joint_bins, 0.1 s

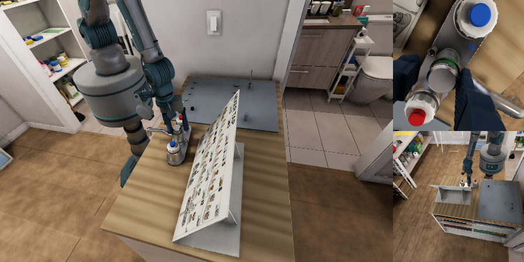R joints 34 39 117 0 24 -144, 423 -265 96, -1 0 -100, -94 -34 1, 47. Torso joints 305. Base. Camera 694 -761 615, -23 68 -70, 97 24 -8

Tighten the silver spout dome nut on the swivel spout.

128 128 128 128 128 128 134 128 128 128 128
